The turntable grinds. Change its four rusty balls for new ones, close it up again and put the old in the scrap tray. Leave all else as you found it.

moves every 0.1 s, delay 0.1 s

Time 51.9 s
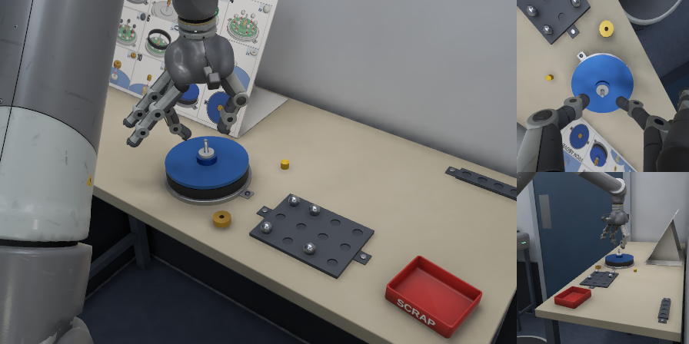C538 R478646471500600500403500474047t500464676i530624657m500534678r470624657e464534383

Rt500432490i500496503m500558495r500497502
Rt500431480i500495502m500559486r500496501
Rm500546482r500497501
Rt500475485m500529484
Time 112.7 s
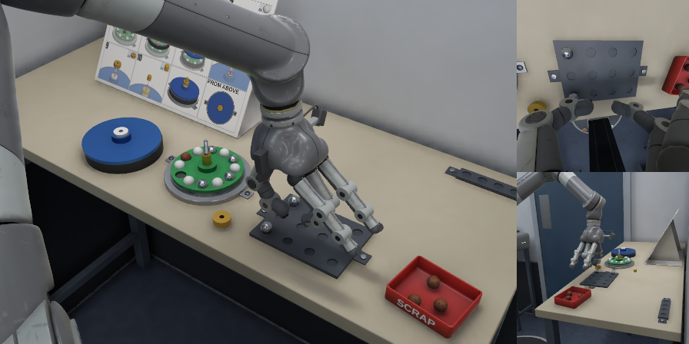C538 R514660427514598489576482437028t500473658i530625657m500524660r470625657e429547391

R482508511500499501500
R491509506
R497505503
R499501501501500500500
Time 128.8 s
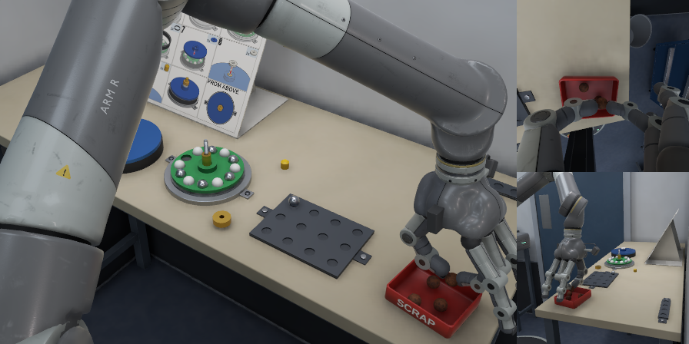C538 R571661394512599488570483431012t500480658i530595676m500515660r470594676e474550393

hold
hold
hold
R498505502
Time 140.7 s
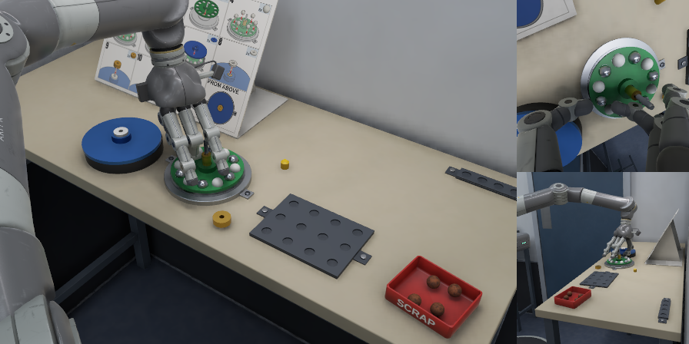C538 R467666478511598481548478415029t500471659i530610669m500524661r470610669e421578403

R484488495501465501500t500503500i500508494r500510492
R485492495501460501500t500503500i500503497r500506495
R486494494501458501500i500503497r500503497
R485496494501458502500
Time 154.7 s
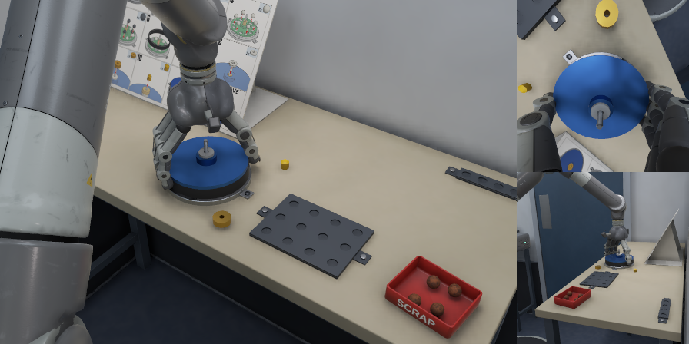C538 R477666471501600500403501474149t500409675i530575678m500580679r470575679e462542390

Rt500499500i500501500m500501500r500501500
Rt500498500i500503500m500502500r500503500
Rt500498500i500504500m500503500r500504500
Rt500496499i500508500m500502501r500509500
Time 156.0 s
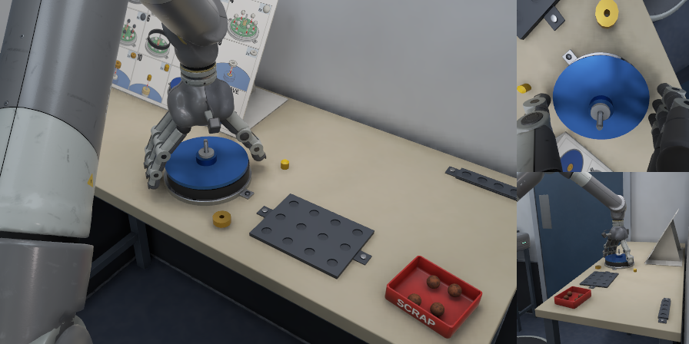C538 R477666471500600500403500474153t500398670i530599673m500599673r470599673e462542390

R500491500
R501484500
R501479500
R501475500
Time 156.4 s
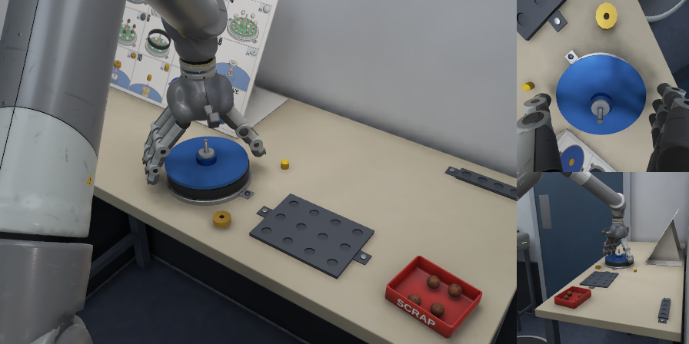C538 R477662471500600500403500474153t500398671i530599673m500599673r470600673e462540388

R501471500
R501470500
R501476499
R500484500
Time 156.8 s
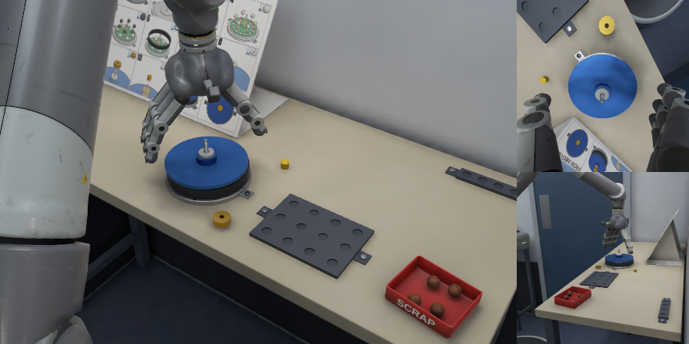C538 R478650471500600501404500474153t500398671i530599673m500599673r470600673e462536384

R500493500
hold
hold
hold
Rt500501500i500503499r500503499
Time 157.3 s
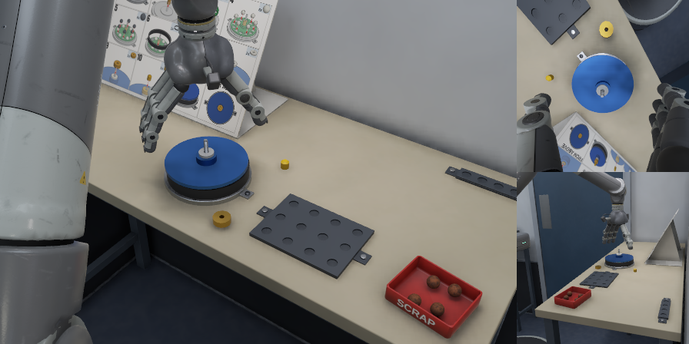C538 R478646471500600500403500474153t500398671i530599673m500599673r470600673e462534383

Rt500504502i500510495m500497502r500510494
Rt500507504i500518490m500494504r500517490
Rt500508505i500521486m500492505r500521486
hold
hold
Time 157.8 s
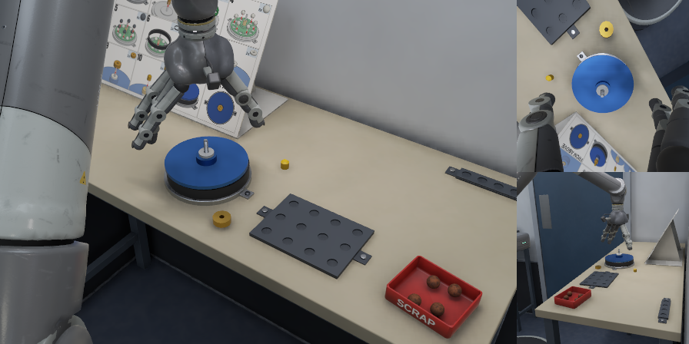C538 R478646471500600500403500474153t500405674i530620661m500593677r470620661e462534383

Ri500503497
Rr500501499
Rt500503500m500497500
R502502494t500511500m500489500
R504504485t500511500m500489500
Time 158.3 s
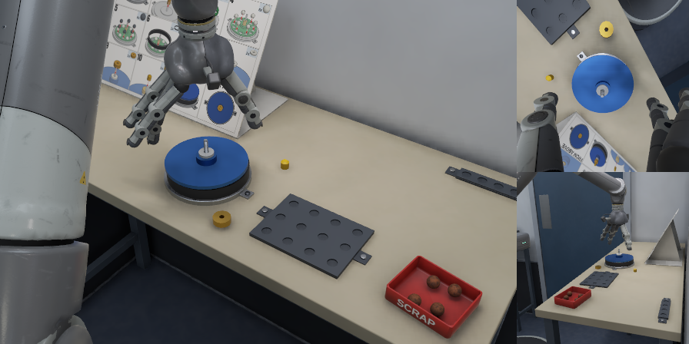C538 R478646471500600500403500474153t500408676i530624657m500590679r470624657e462534383

R506505478t500510499m500490499
R507507475t500508499m500490499
R507507474t500507499m500490499e500488487
R507507473t500507500m500489500e499489487
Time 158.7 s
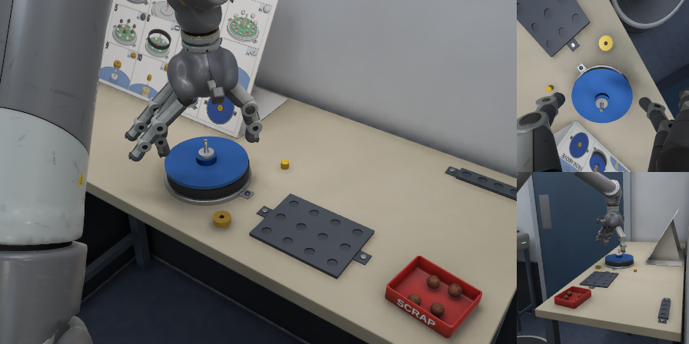C538 R480649462500600500404500474131t500421676i530624657m500575678r470625657e463530378

R507507473t500507500m500488500
R508508474t500507500m500487500
R507510475t500508500m500488500
R507512475t500508500m500488500
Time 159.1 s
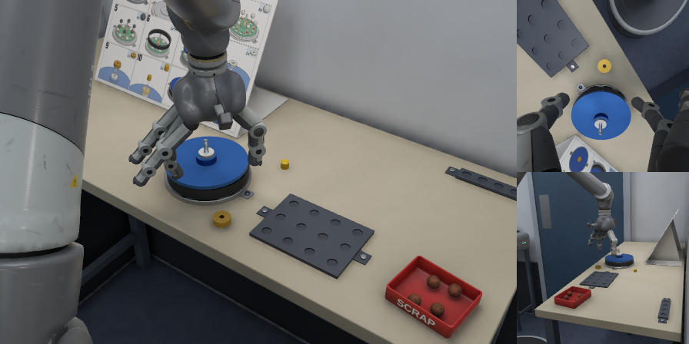C538 R483652451500600501404500474108t500429676i530624657m500560678r470625657e463525372

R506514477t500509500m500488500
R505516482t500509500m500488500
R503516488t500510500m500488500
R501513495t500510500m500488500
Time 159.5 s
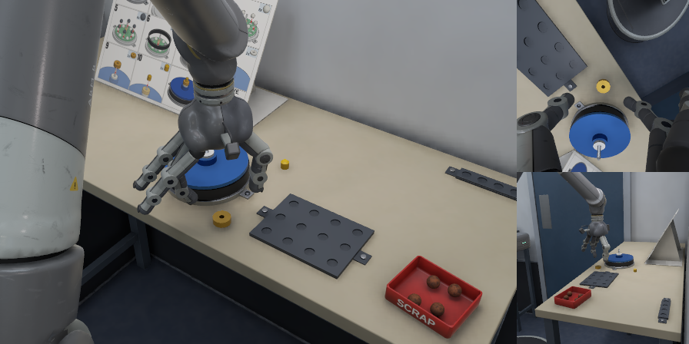C538 R486658441500600500404500474084t500438676i530624657m500546678r470625657e465523370

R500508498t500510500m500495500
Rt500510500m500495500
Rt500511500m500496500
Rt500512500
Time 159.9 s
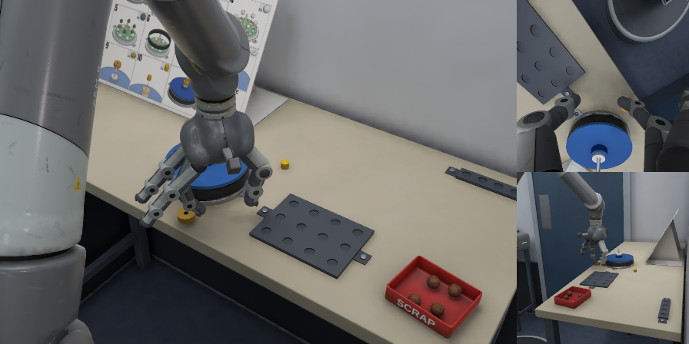C538 R486662439500600500403500474064t500449676i530624657m500536678r470625657e466524371

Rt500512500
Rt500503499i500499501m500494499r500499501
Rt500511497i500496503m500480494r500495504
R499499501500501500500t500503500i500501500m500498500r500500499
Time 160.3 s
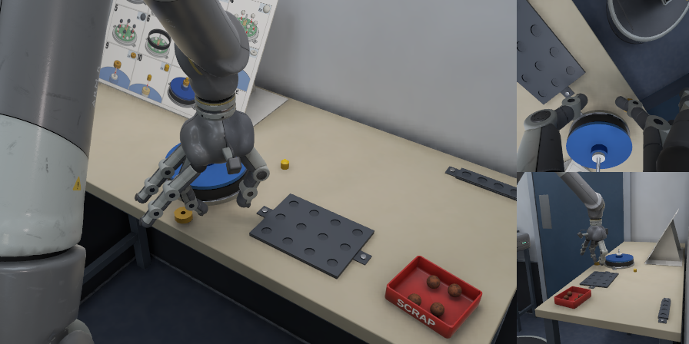C538 R486662439500600500403500474048t500461676i530624657m500532678r470625657e466524371

R492498502500506500500t500512498i500497503m500491497r500497502
R484496503500512500500t500500501i500502499m500512503r500503497
R477495505500522500500
R473495506500528500500r500503498
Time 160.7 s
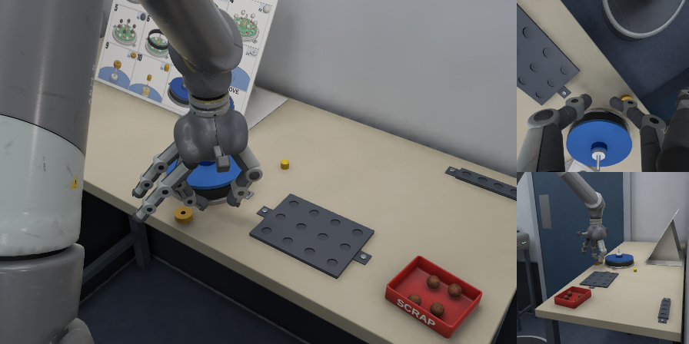C538 R483661440500600500401500483031t500469675i530623659m500523676r470622659e463524371

R473498506500526500500m500504501e477500503
R477501505500520500500
R485505503500511500500
R493506501500505500500
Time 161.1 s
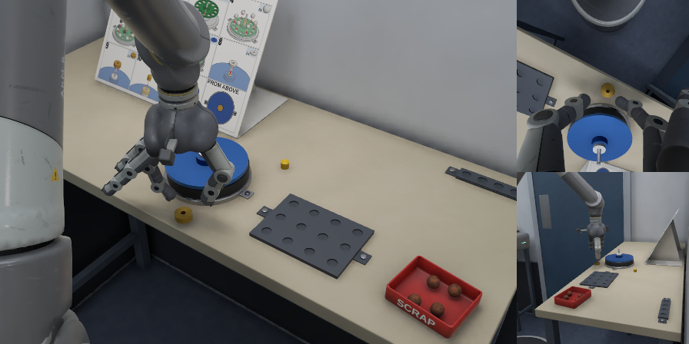C538 R471660443500600500402500521044t500466676i530625657m500533678r470625656e454524372

R498504500
hold
hold
R500501500
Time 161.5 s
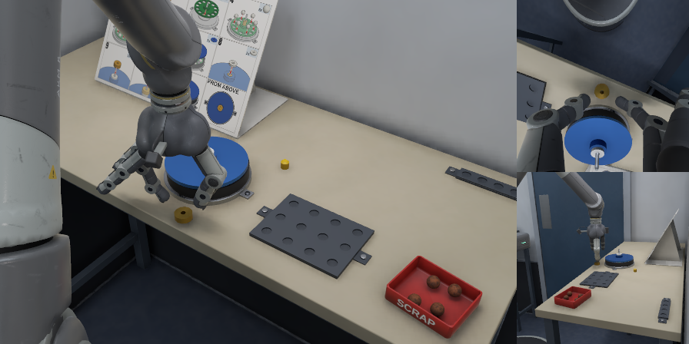C538 R469662443500600500403500526044t500466676i530625657m500533678r470625657e453525373

R500507499
R500512498
R500513498
R500512498
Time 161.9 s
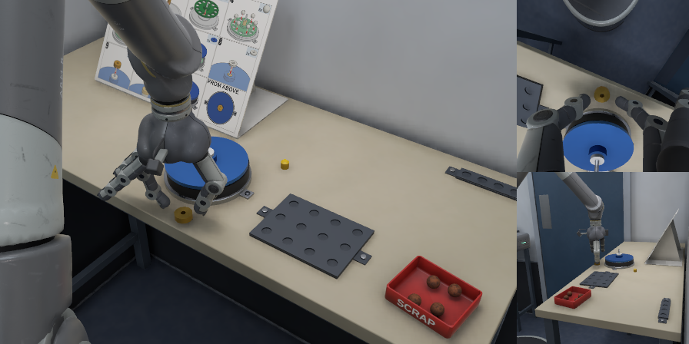C538 R469666443500600500403500526044t500466676i530625657m500533678r470625657e453526374

R500509498
R500506499
R500503500
hold
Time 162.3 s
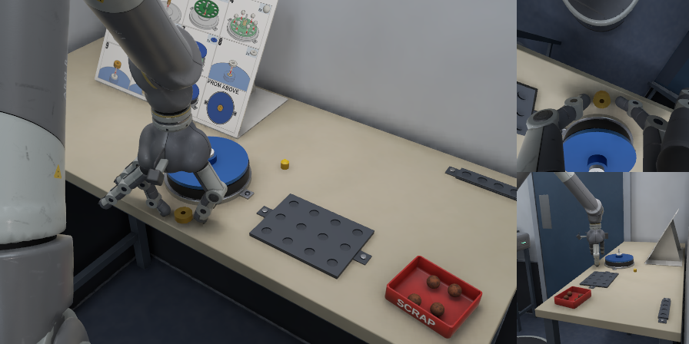C538 R469669442500600500403500526044t500466676i530625657m500533678r470625657e454528376

hold
Rt500505500m500495500
hold
Rm500495500
Rt500505500m500495500
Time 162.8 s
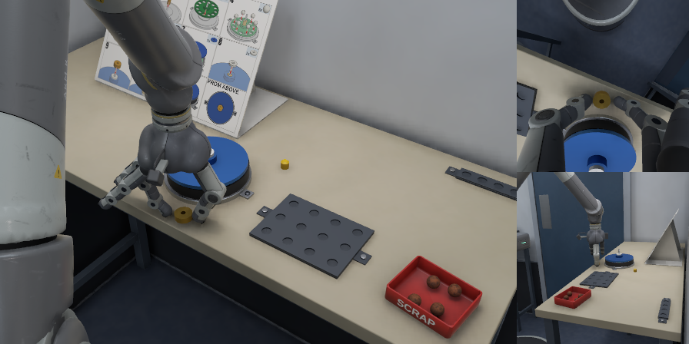C538 R469669442500600500403500526036t500469676i530625657m500529678r470625657e454528376

Rt500504500m500495500
Rt500505500m500495500
Rt500501500m500495500
Rt500503499m500495498r500499501
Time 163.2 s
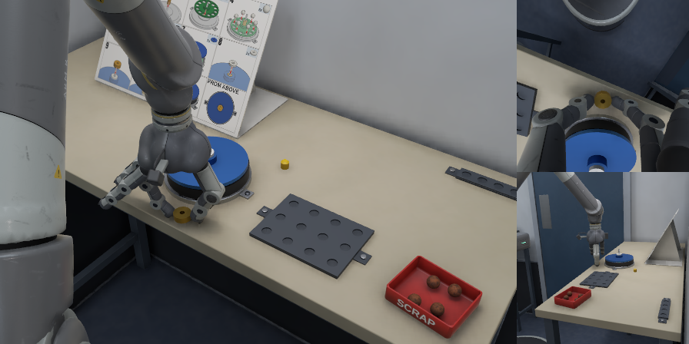C538 R469669442500600500403500526029t500473676i530625657m500525678r470625657e454528376

Rt500508497i500496503m500487495r500495504
Rt500514495i500492507m500480492r500493506
Rt500514495i500493506m500479492r500493506
Ri500492506r500492506
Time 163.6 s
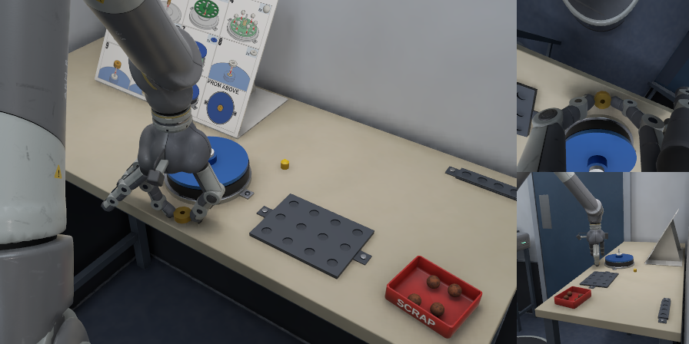C538 R469669442500600500403500526026t500474675i530620661m500523677r470620661e454528377

Ri500492506r500492506
Ri500492506r500492506
Ri500492505r500492505
Ri500494504r500492505
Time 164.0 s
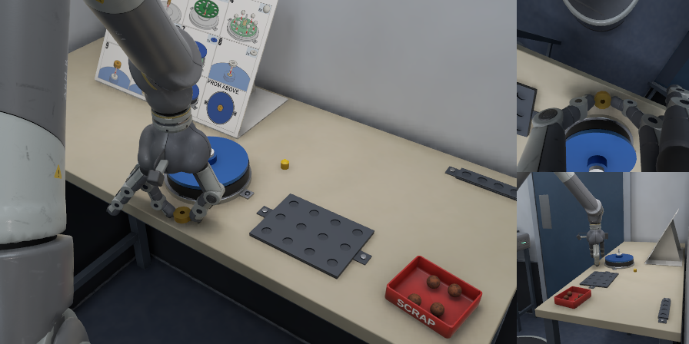C538 R469669442500600500403500526026t500474675i530611668m500523677r470611668e454528377

hold
R501498500i500496502r500494503
R501494500i500497501r500495503
R500490500
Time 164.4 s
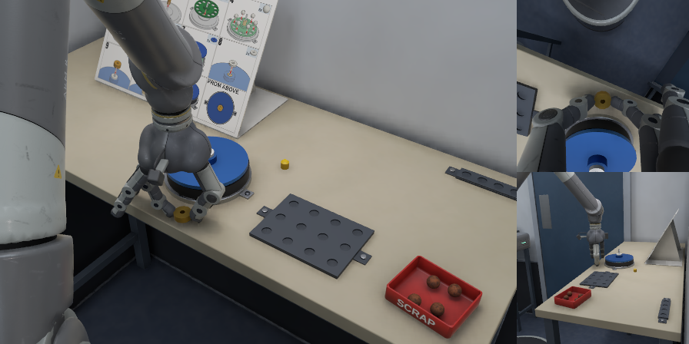C538 R469669442500600500403500526026t500474675i530604672m500523677r470602673e454528376

R500489500i500496502r500496502
R500489500i500494503r500498501
R500487500
R500489500i500496502r500499500
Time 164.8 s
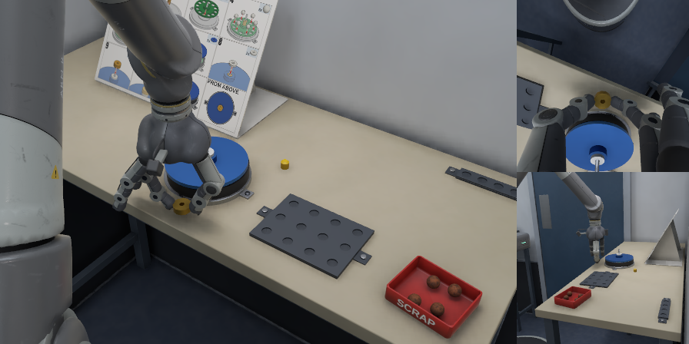C538 R469664442500600500403500526026t500474675i530599675m500523677r470598675e454525374

R500495499
Ri500497501r500498500
R500500500r500497501
hold
R501495503500496500500
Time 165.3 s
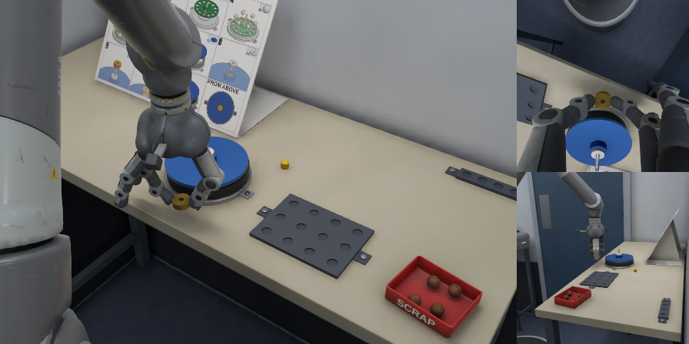C538 R469662442500600500403500526026t500474675i530594676m500523677r470596676e454524372

R503487509500489500500
R505481516500480500500
R507479523500471500500
R508479528500464500500e511506507
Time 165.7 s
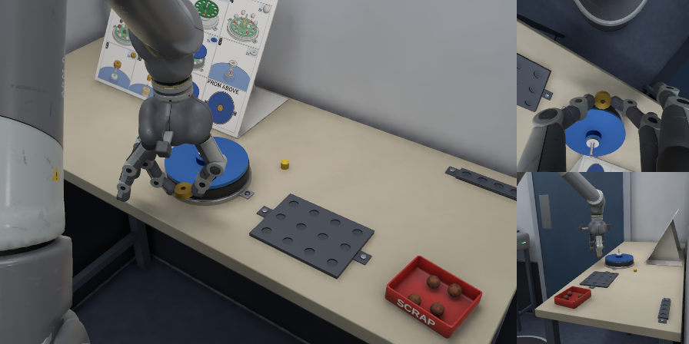C538 R471657446500600500400500509026t500474675i530594677m500523677r470595676e456524372

R509480528499461500500e511508509
R508481528500461500500e513509510
R509481530500461500500e514510511
R509485529500465500500e513513513
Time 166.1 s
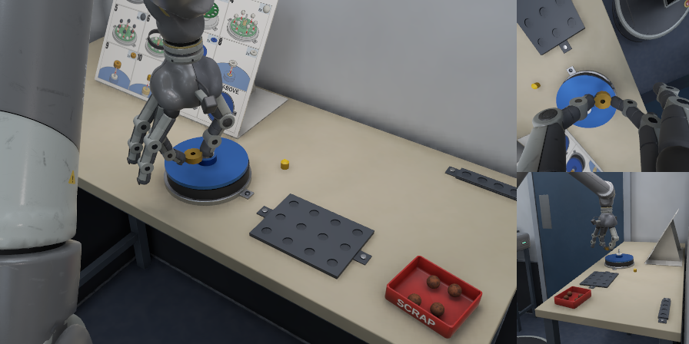C538 R474648458500600500412500452026t500474675i530594676m500523677r470595676e461527375

R508493527500472501500e513515514
R506501520501482500500e514514512
R504506511501491500500e511509507
R501507503e507504503
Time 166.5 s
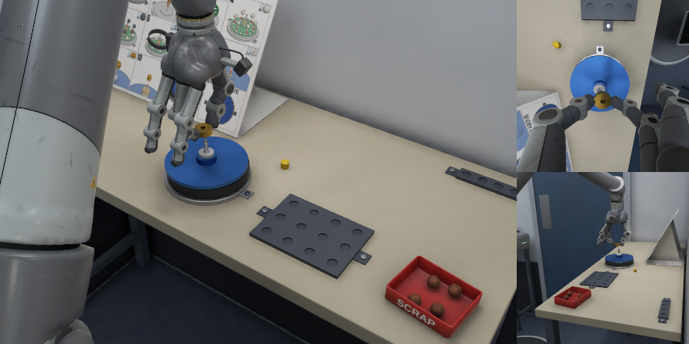C538 R478644470500600499440500420026t500474675i530594676m500523677r470595676e467533381

R500504500501499500500
hold
R500500500
hold
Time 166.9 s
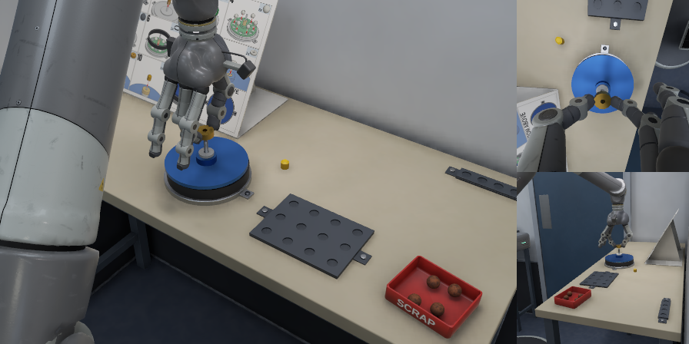C538 R478646471500600500443500418026t500474675i530594676m500523677r470595676e469534382

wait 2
R500501500
R500504500
R500505500
R500504500
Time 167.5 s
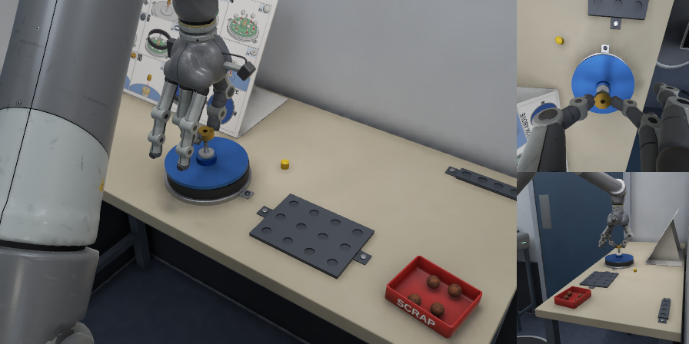C538 R478647471500600500443500418026t500474675i530594676m500523677r470595676e469535382

R500504500
R500505499
R500507499
R500508500
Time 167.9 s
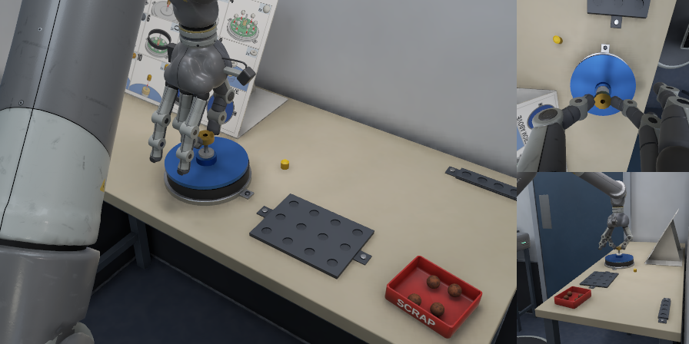C538 R478650471500600500443500418025t500474675i530594676m500523677r470595676e469536383

R500507500
R500506500
R500505500
R500503500
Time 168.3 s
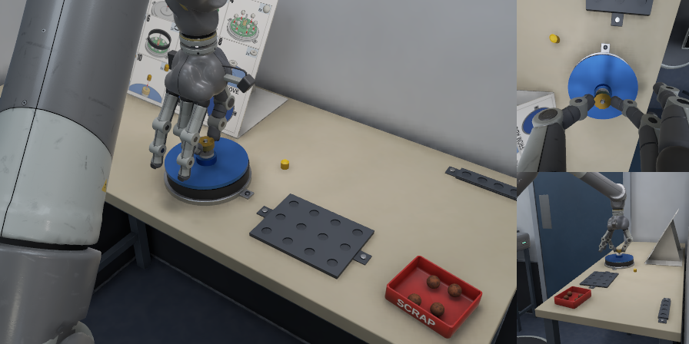C538 R478653471500600500443500418025t500474675i530594676m500523677r470595676e470537384

R500501499
hold
hold
R500501500500508500500
R500501500500518500500
